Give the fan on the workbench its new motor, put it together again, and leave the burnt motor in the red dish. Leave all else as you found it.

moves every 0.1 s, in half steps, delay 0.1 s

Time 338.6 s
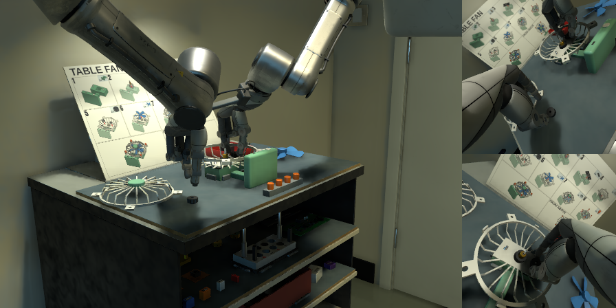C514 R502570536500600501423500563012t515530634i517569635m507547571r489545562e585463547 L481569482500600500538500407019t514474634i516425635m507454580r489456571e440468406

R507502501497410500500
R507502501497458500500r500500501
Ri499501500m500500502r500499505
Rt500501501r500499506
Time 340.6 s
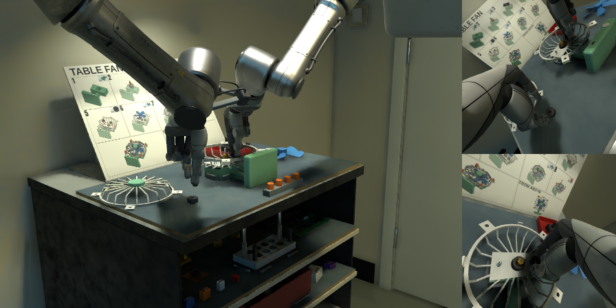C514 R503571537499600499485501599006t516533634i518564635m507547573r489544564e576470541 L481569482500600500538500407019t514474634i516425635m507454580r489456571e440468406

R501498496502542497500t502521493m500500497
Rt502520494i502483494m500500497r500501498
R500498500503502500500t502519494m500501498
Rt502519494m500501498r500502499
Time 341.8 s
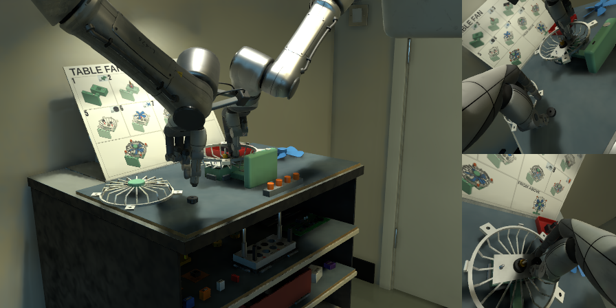C514 R502571536500600501478499598009t515531635i517566635m507548569r489546560e575469541 L481569481501600500538500407019t514474634i516425635m507454580r489456571e440468406

R506496499496378502500t500497499m500499505r500499505e567468537
R504500501496378502500m500500504r500499506
R504502501497380500500t500500501m499500508r500499506
R507502501499410502500t500501501r500499506
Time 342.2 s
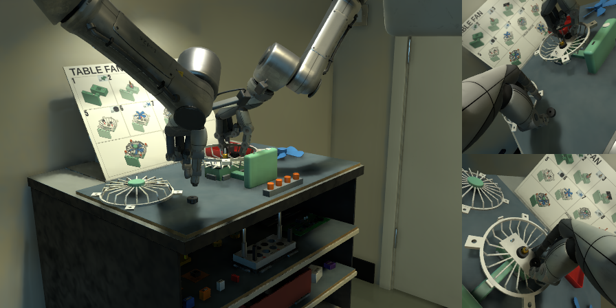C514 R502571536501600501406500534015t515528634i516572635m507547573r489544566e588462549 L481569482500600500538500407019t514474634i516425635m507454580r489456571e440468406

R507500501498458503500m500500505
Rt500501500
R501498498497498500500m500500502r500500501
R501498498
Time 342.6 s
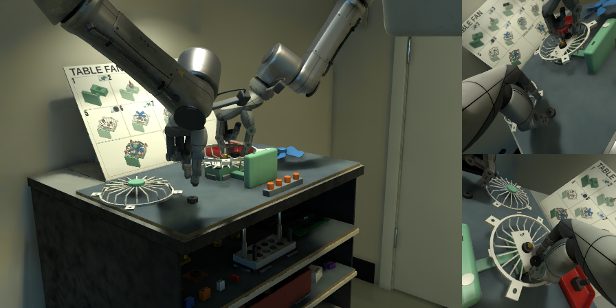C514 R503571536500600500400500505014t515529635i516572635m507547579r489543571e593463550 L481569482500600500538500407019t514474634i516425635m507454580r489456571e440468406

hold
Rt500502500
Rt501505500i500496500
R501498498500502500500t501506500i500495500
Rt501506500i501495500
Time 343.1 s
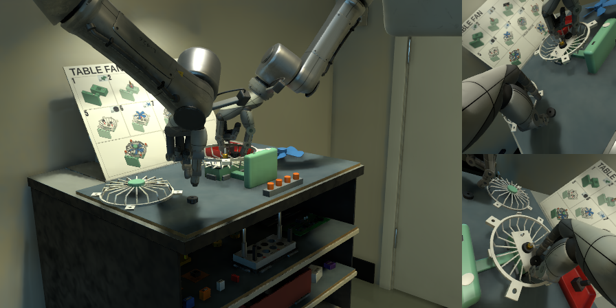C514 R503571536500600500400500505012t515531635i516571636m507546580r489543571e593463550 L481569482500600500538500407019t514474634i516425635m507454580r489456571e440468406

Rt500500499i501494500
Rt500500499i501494500
R501498498500502500500t501509498i500495498
R501498498500532500500t502517496i501489496m500500497r500500497e488498496
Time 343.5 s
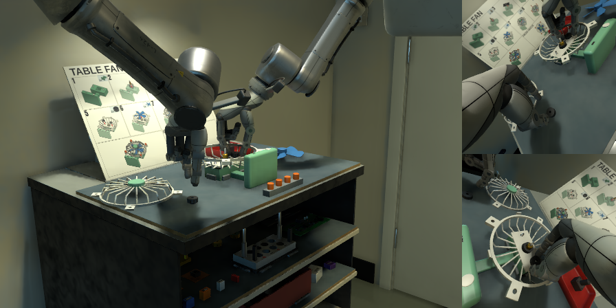C514 R503571536500600500400500506009t515531635i517566636m507547580r489543571e593462550 L481569482500600500538500407019t514474634i516425635m507454580r489456571e440468406

R501498498500578500500t503524493i503484493e470500490
R501498498502608501500t503522493i503484494m500500496r500500497e458510483
R501498498502620501500t503522493m500500497r500500497e442522473
R501498498503620500500t502522493m500500497r500500497
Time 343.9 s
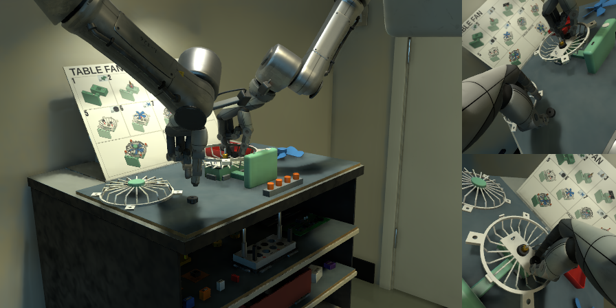C514 R503571536499600499414500551006t516534635i518565635m507547577r489544568e588463549 L481569482500600500538500407019t514474634i516425635m507454580r489456571e440468406

R500498497502620497500t502522493m500500497r500500497e423534456
R500498497502620497500t502521493m500500497r500501497
R500498497502620497500t503521493m500500497r500501497e430548446
R501496498502588497500t503522493m500500497r500501497
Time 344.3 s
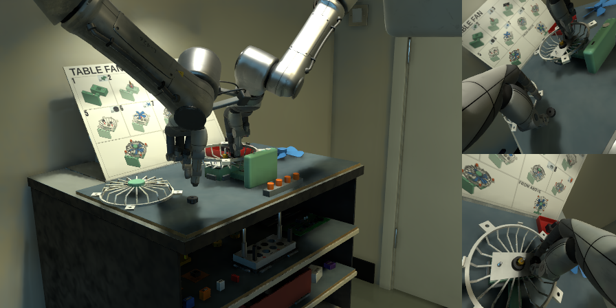C514 R503571536499600499486501599006t516534635i518565635m507547573r489544564e575470541 L481569481500600500538500407019t514474634i516425635m507454580r489456571e440468406

R501496498502542497500t503521493m500500497
Rt502521493m500501497r500501498
Rt502520493
Rt502519494r500501499
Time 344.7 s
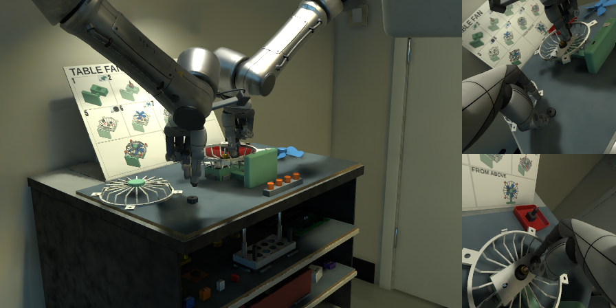C514 R503571536500600500526500597006t516534634i517565635m507547569r489545561e569475536 L481569482500600500538500407019t514474634i516425635m507454580r489456571e440468406

R500498500t501509498i501492498
Rt500499500i500501500m500499501r500499501
R500498500502470501500r500499501
R499496502502422501500e534466531
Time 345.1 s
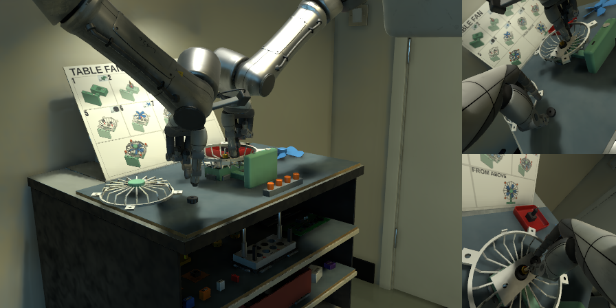C514 R503571536500600500526500597007t516533635i517566635m507548568r489546561e569475536 L481569481500600500538500407019t514474634i516425635m507454580r489456571e440468406

R502496501500390500500t500499500i500500499
R506494499499380502500i500501500e565452547
R507492501499378502500t500497499i500504500
R506494499497378500500e567464537
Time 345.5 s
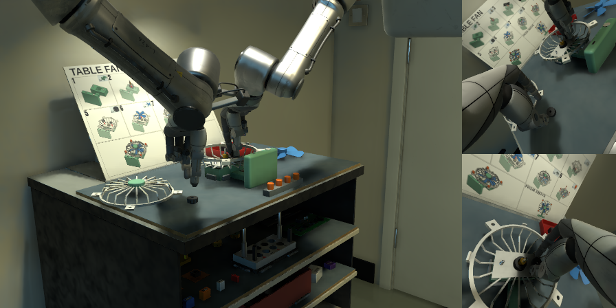C514 R502570536500600501457499590011t515530635i517567635m507547569r489545561e578467544 L481569481501600500538500407019t514474634i516425635m507454580r489456571e440468406

R504500498497378500500i500502500
R504504498496380502500
R507504501496412502500m500500502r500499502
R509500502497458500500i499501500m500500506r500499506
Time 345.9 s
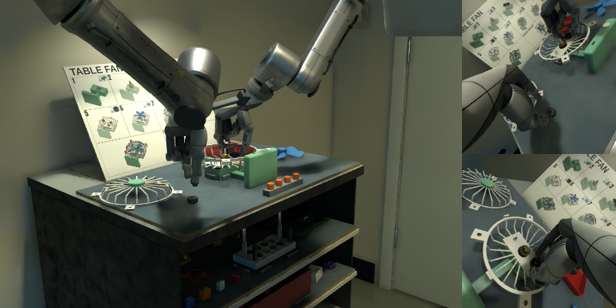C514 R502571536500600501403500524014t515528634i517570635m507547569r489545561e590462550 L481569482500600500538500407019t514474634i516425635m507454580r489456571e440468406

Rt500501500m500500507r500499506
Rm500500506r500499506
R501498498499500502500m500500505r500500504
Rm500500502r500500503
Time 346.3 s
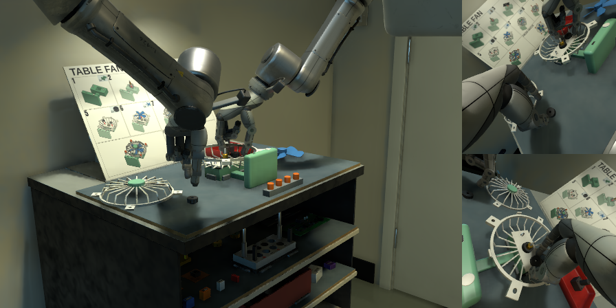C514 R503571536500600500400500505014t515529634i517572635m507547575r489544567e592462550 L481569482500600500538500407019t514474634i516425635m507454580r489456571e440468406

Rt500501500m500500503r500500502
Rt501504500i500496500
R501498498
hold
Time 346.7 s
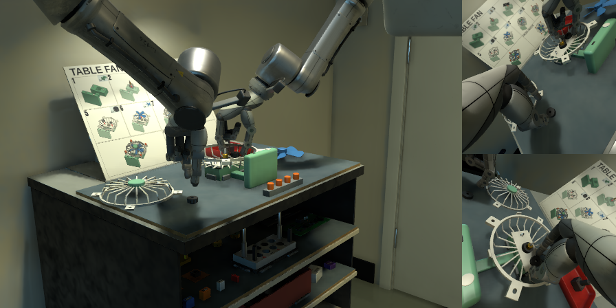C514 R503571536500600500400500505012t515531634i517571635m507547580r489543571e593463550 L481569482500600500538500407019t514474634i516425635m507454580r489456571e440468406

R501498498500502500500t500498500i500496500
hold
R501498498500512500500i500496500
R500498500500554500500t500505499i500496499e482498494
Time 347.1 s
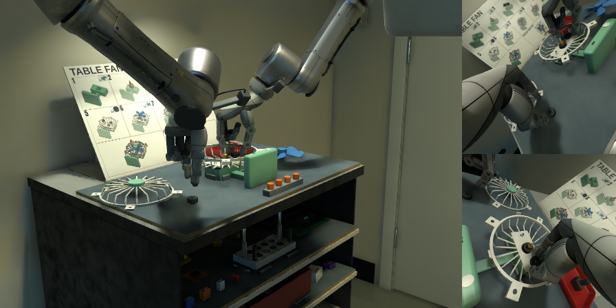C514 R503571536500600500400500506010t515530634i517567635m507547580r489543571e593463550 L481569482500600500538500407019t514474634i516425635m507454580r489456571e440468406

R500498500500596500500t501511498i501492497m500500497r500500497e463500486
R503498500502616501500t501512498i502491497e443514476
R502498497503620500500t501513497i502491497m500500496r500500497
R502498497503620500500t501514496i502489496m500500497r500500497e429536461
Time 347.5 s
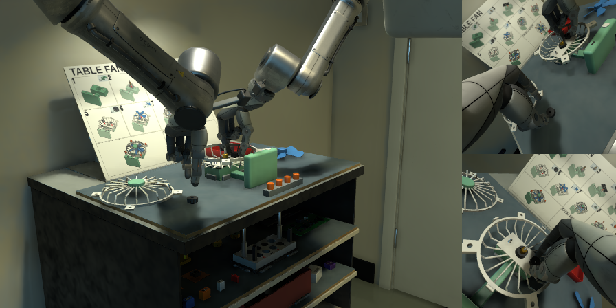C514 R503571537499600499421500561008t515532634i517564635m507547578r489543569e587463548 L481569482500600500538500407019t514474634i516425635m507454580r489456571e440468406

R502498497502620497500t501516495i501488495m500500497r500500497
R500498497502620497500t502518495i502486495m500500497r500500497e423546446
R501498496502608497500t501518495m500500497r500501497
R501498496502566497500t501517495m500500497r500501497
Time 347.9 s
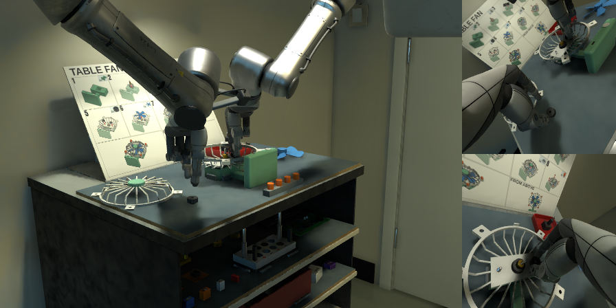C514 R503571537499600499496501600007t516532634i517563634m507547574r489543565e574472540 L481569482500600500538500407019t514474634i516425635m507454580r489456571e440468406

R500498497502524497500t501516495m500500497r500501497
Rt501515495i502484494m500500497
Rt501515495m500500497r500501498
Rt501511497i502489496m500500499r500501499
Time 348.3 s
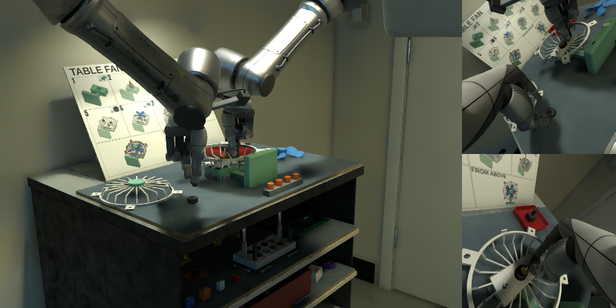C514 R504571536500600500526500597006t516534634i517565635m507547570r489545562e569475536 L481569482500600500538500407019t514474634i516425635m507454580r489456571e440468406

Rt500503499i501497499m500500501r500500501
R500498500499488502500t500499500i501500500m500500502
R499498502499446502500i500501500e521476522
R499496502499404502500t500499500
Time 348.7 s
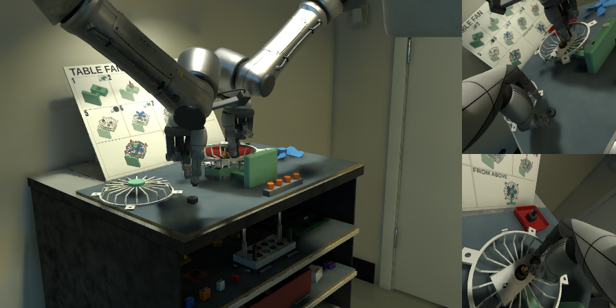C514 R503571536500600500522500597008t516533634i517566635m507547570r489545562e570475536 L481569481500600500538500407019t514474634i516425635m507454580r489456571e440468406

R503494500499384502500t500499500i500501500e560456546
R506492499499380502500t500498500i500502500e564454545
R506494499499378502500e563460539
R503498500499378502500t500499500
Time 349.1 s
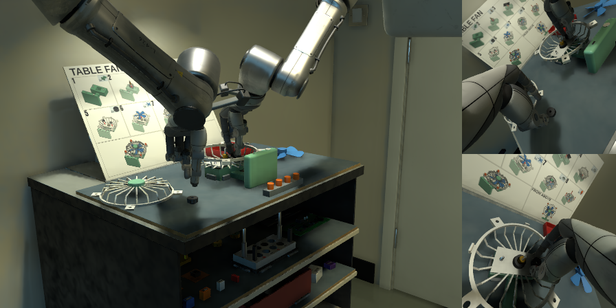C514 R502570536500600501448500585011t515530634i518567635m507547571r489545562e580466545 L481569481500600500538500407019t514474634i516425635m507454580r489456571e440468406

R503502500498380503500i500502500m500500501r500499501
R507502501496390502500
R509502502497432500500t500501500m500500501
Rt500501500i499501500m500500503r500500503
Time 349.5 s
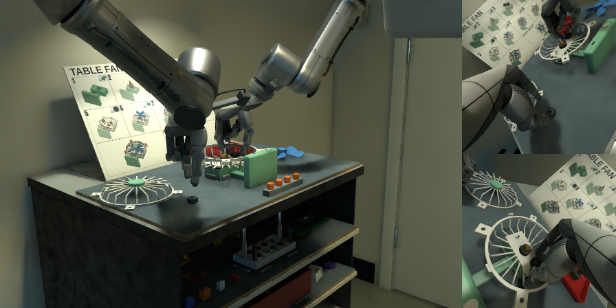C514 R503571536500600501401500516013t515529634i518570635m507547572r489544563e591462550 L481569482500600500538500407019t514474634i516425635m507454580r489456571e440468406

Ri499501500m499500506r500500505
Ri499501500m499500506r500500506
R501498498499500502500m499500505r500500505
Ri499501500m500500503
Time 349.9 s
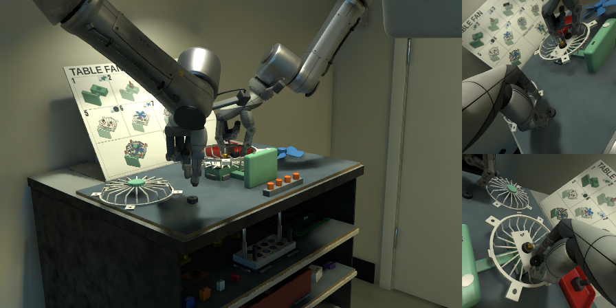C514 R503571536500600500400500506013t515530634i517571635m507547577r489544568e593463550 L481569482500600500538500407019t514474634i516425635m507454580r489456571e440468406

Rt501503500i500497500r500500502
Rt501504500i500496500
Rt501504500
Rt500499500i500496500
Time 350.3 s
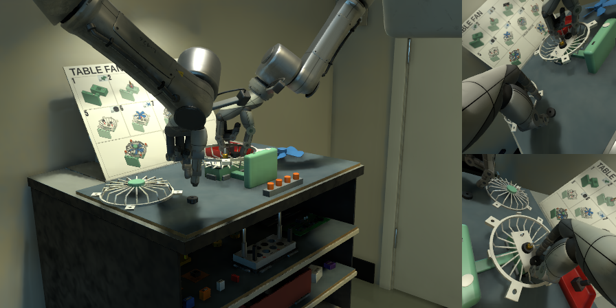C514 R503571536499600500400499506012t515531634i516571635m507547580r489544571e593463550 L481569482500600500538500407019t514474634i516425635m507454580r489456571e440468406

R501498498500502500500i500496500
Ri500496500
R501498498500532500500e484496495
R501498498500578500500t501508498i501494498m500500499r500500499
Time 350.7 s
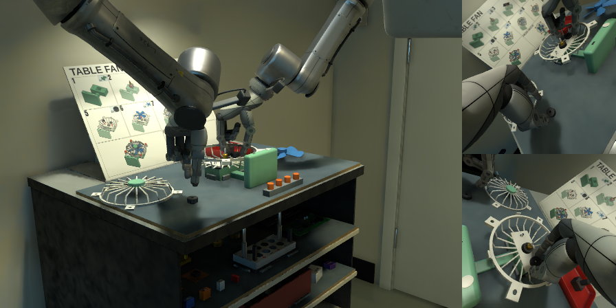C514 R503571536499600500400500506010t515530634i517566636m507547580r489544571e593463550 L481569482500600500538500407019t514474634i516425635m507454580r489456571e440468406

R501498498500610500500t501515496i502488495m500500497r500500497e452508481
R503498500501618498500t502520494i503484493m500500496
R502498497503620500500t502519494i503485494r500500497e430530463
R502498497504620498500t501518495m500500497r500500497
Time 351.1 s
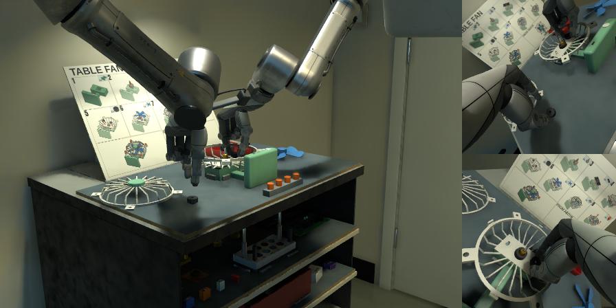C514 R503571536499600498421500561007t515532634i517563635m507547578r489544569e586465547 L481569482500600500538500407019t514474634i516425635m507454580r489456571e440468406

R502496497502620497500t501518495m500500497r500500497e427542451
R501496496502620497500t502518495m500500497r500500497
R501498496502588497500t502518495m500500497r500501497e446536456
R501498496502542497500t502518495m500500497r500501497
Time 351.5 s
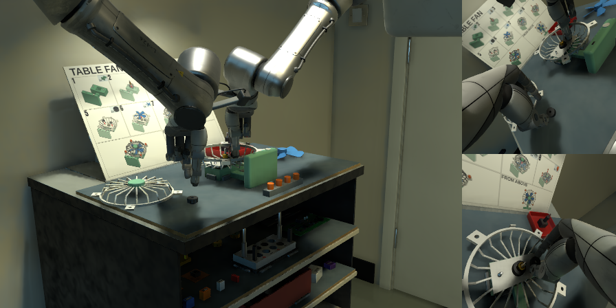C514 R503571537499600499508501600007t516532634i518563634m507547574r489544565e572473539 L481569482500600500538500407019t514474634i516425635m507454580r489456571e440468406

R500496497t502516495i502484494m500500497r500501497
Rt502516495m500500497
Rt501515495r500501498
Rt501507498i501492498m500501500r500501500
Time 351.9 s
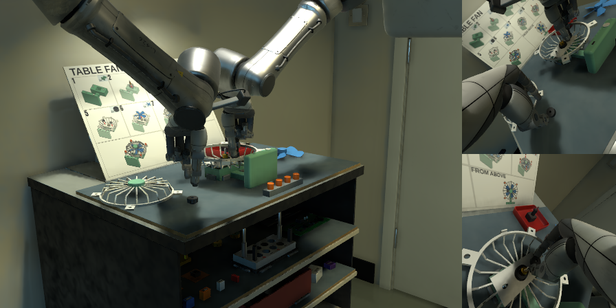C514 R503571536500600500526500597006t516533634i518564635m507547570r489545562e569475536 L481569482500600500538500407019t514474634i516425635m507454580r489456571e440468406

Rt500499500i501500500m500500502r500500501
R498496499500468500500i500501500
R497496500499420502500r500499501e536470533
R502496501499390502500t500499500i500500499
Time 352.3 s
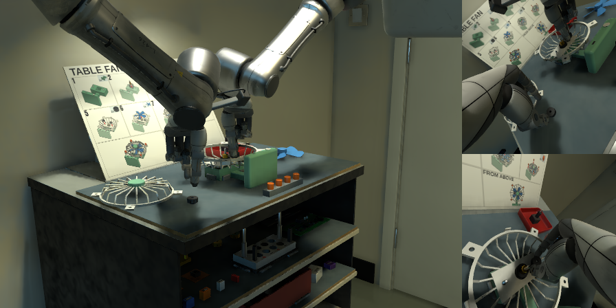C514 R503571536500600501509499600009t516532634i518567635m507547571r489545562e570474537 L481569481500600500538500407019t514474634i516425635m507454580r489456571e440468406

R506494499499382502500t500498500i500501500e563452546
R506492499499380502500t500498500i500502500
R504494498499378502500t500499500e567468537
R503498500498378503500i500501500
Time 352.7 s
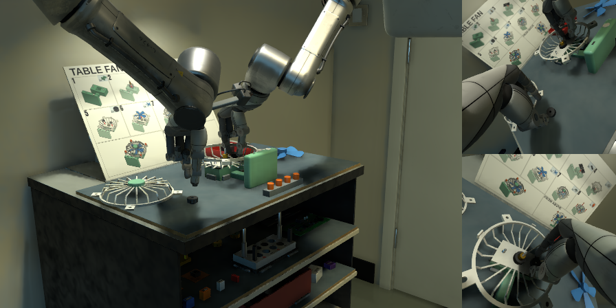C514 R502570536500600501430500571011t515530634i518568635m507547571r489545562e582465546 L481569481500600500538500407019t514474634i516425635m507454580r489456571e440468406

R503502500496380502500i499502500m500500502r500499504
R507504501497410500500i499502500m500500505r500499505
R506500502497458500500t500501500i499502500
Rm500499503r500500503
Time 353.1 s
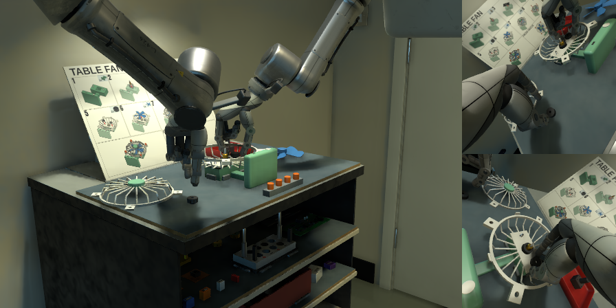C514 R503571536500600501400500507013t515529634i517570635m507547574r489544566e591462550 L481569482500600500538500407019t514474634i516425635m507454580r489456571e440468406

Ri499501500m500500502r500500503
R501498498499500502500m500500502r500500503
Rm500500502
Rt500502500m499500503r500500502
